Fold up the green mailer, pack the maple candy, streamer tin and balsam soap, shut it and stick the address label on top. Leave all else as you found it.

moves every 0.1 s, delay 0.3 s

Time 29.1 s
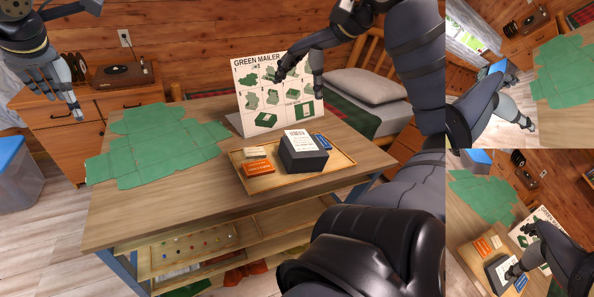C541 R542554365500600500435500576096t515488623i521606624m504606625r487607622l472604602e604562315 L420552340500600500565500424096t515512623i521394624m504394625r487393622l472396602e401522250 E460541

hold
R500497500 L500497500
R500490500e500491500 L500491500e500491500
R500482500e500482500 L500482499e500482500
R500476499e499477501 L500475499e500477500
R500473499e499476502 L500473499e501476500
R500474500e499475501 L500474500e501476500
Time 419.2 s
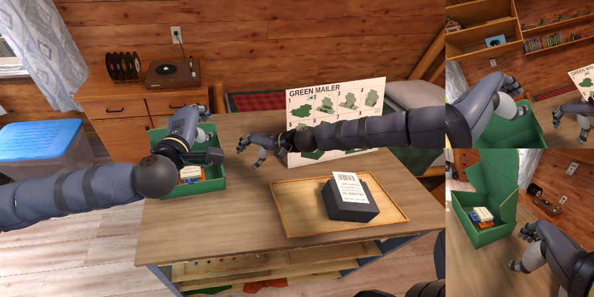C546 R519635365464593501434474571060t515509624i521585625m503585625r487585622l472587609e603551308 L488584347539566564515564425028t515474624i521431625m504432625r488431621l472429609e394580282 E488546

R473514532 L497503515495500499500e500492503
R473514532 L496503515495500498500
R473513530 L497503513496499499500
R472513526 L498502512496499499500
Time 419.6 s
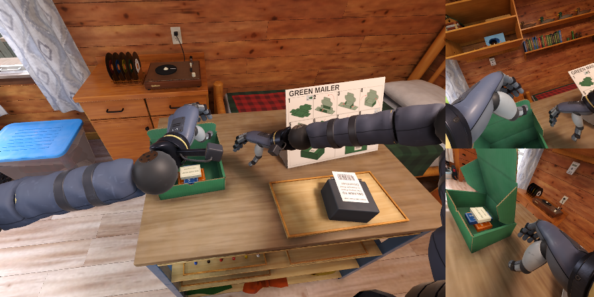C546 R515637371464593500434474571060t515509624i521585625m503585625r487585622l472587609e598553313 L487584349539568562515562423028t515474624i521431625m504432625r488431621l472429609e394579283 E487546

R468512515 L498502512495500499500
R466511503 L497502512495500499500
R476507498 L498501507
hold
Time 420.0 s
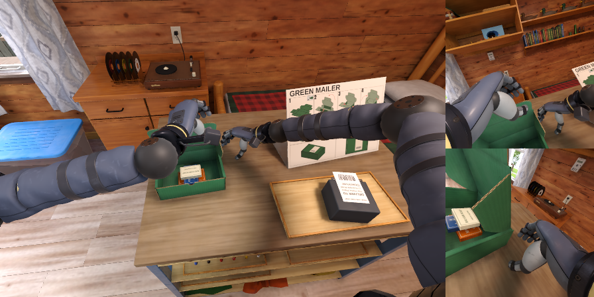C546 R503643383464593500434475570060t515509624i521585625m503585625r487585622l472587609e582560321 L487586355540571558516556419028t515474624i521431625m504432625r488431621l472429609e394577284 E488546

hold
hold
L500500500
hold
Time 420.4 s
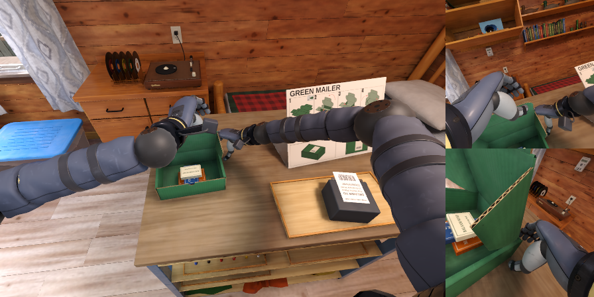C546 R494646384464593500434475570060t515509624i521585625m503585625r487585622l472587609e575563323 L486586358540574554517552416028t515474624i521431625m504432625r488431621l472429609e395576284 E488546

R499500499 L499503501t500495500i500504500m500504500r500505500l500505500
R499500497 L500507502501500501500
R499500495 L500511502t500495500i500504500m500504500r500505500l500505500
R498500494 L500512503501500500500t500496500i500504500m500504500r500505500l500505500e500505498
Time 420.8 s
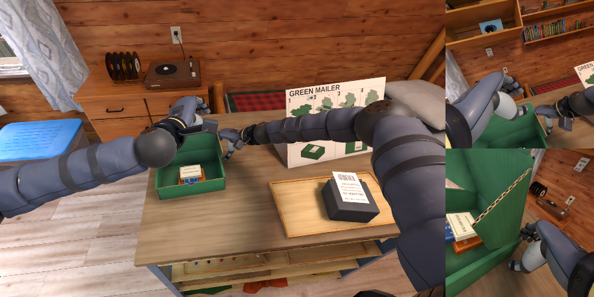C546 R494646384464593500434474570060t515509624i521585625m503585625r487585622l472587609e575563323 L486586358540574554517552417028t515474624i521431625m504432625r488431621l472429609e395576284 E487546

R498500495 L499511503501500500500t500496500i500504500m500504500r500505500l500505500
R498500495 L499511503501500500500t500496500i500504500m500504500r500505500l500505500
R498500494 L499512503501500500500t500495500i500504500m500504500r500505500l500505500
R498500494 L499512503501500500500t500495500i500504500m500504500r500505500l500505500
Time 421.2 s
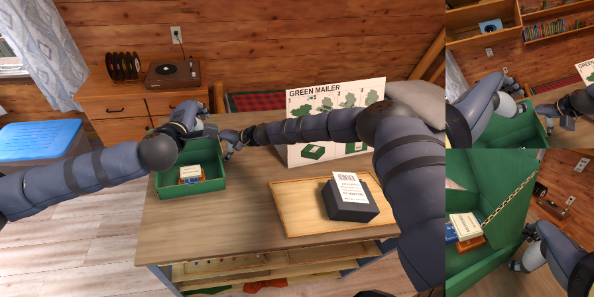C546 R493646382464593500434474570060t515509624i521585625m503585625r487585622l472587609e576563323 L486590359540573555516554417017t515469624i521436625m504437625r488438621l472435609e395578284 E488546

R499500496 L500508502t500495500i500504500m500505500r500505500l500505500
L500504501501500500500t500495500i500505500m500505500r500501500l500505500
Lt500495500i500505500m500505500r500499500
Lt500498500i500501500m500501500r500501500
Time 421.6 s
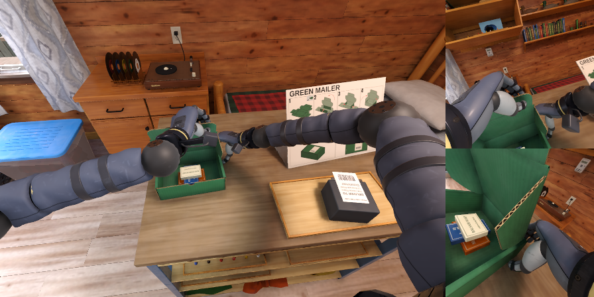C546 R492647380464593500434474570060t515509624i521585625m503585625r487585622l472587609e577563322 L485595361540572556516555418007t515463625i521441625m504442625r488444622l472442609e395581283 E488546

Lt501487495i500506497m500502498r500502499
L500501500t503475488i499512494m500506496r500503499l501502499
Lt504468483i499516492m501509495r501504498
L500501497504500501500t504470484
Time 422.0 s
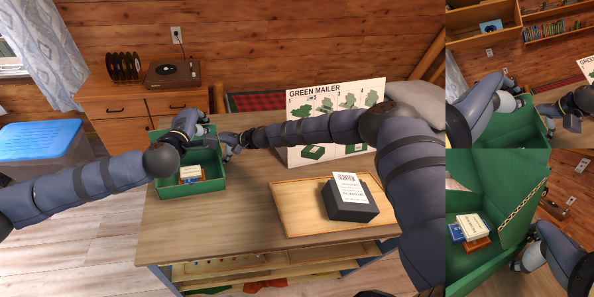C546 R492647379464593500434474570060t515509624i521585625m503585625r487585622l472587609e577563322 L485596361540572557516556418000t515460625i521444626m504445626r488445622l472446610e395582282 E488546

L501502495507500501500i498516493
L501502496505500501500t503471485
hold
hold
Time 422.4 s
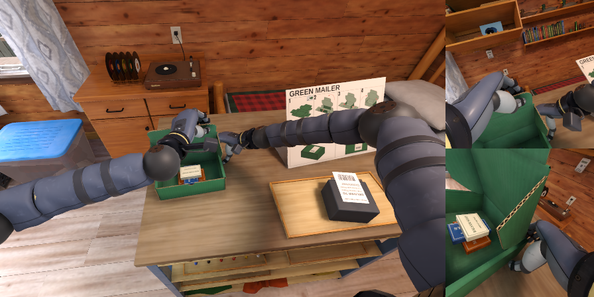C546 R492647379464593500434474570060t515509624i521585625m503585625r487585622l472587609e577563322 L485597360539570559515559420000t516457624i522445625m505446625r488446621l472446609e395583282 E488546

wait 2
L500499499
hold
L500499499
hold
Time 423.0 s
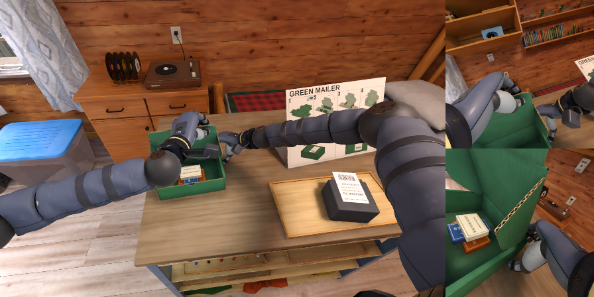C546 R492647379464593500434474570060t515509624i521585625m503585625r487585622l472587609e577563322 L486597360539569561515561422000t515457624i518445625m505445625r488446621l472446609e395585281 E488546

hold
L501502496508499501500e501509496
L501505493516499502500e501517492
R500500499 L502507490519500503500t503472485i502518492
L501508491519500504500
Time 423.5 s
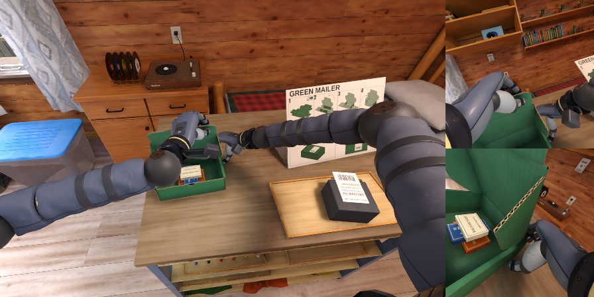C546 R492647379464593500434474570060t515509624i521585625m503585625r487585622l472587609e577563322 L486597360538568562515562423000t515457624i518444625m505446625r488446621l472447609e395585281 E488546

L502509491519500504500
R500499499 L502509491520500504500t497472485i493516493r500501500e505520489
L503510490520500503500e505517490
L502512490519500504500e506516492
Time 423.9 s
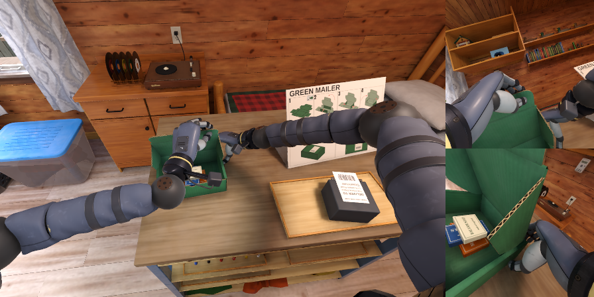C546 R492647379464593500434474570060t515509624i521585625m503585625r487585622l472587609e577563322 L486599357535551578511581442000t520457624i528444625m505447624r488448621l473447609e396592277 E488546

L501514491519500504500t497474486i496520491r500502499l503502499e507515493
L501515492519500504500e509513496
L501516494519500503500e511511498
R500501499 L502516496518500503500t495473486i491517492l502501500e513509501
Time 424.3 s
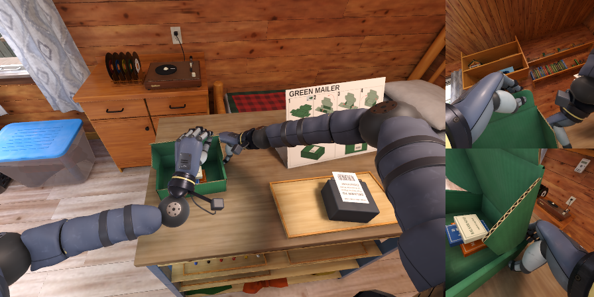C546 R492646379464593500434474570060t515509624i521585625m503585625r487585622l472587609e577563322 L487601354533532589507593464000t519455623i523442626m505446625r488447621l471446609e397600273 E488546

L502517499516500504500i490518492
L500517502513500503500
L498519504507500501500t497475487i499521490r500503499l501502499
Ri501497500 L497519504502500500500
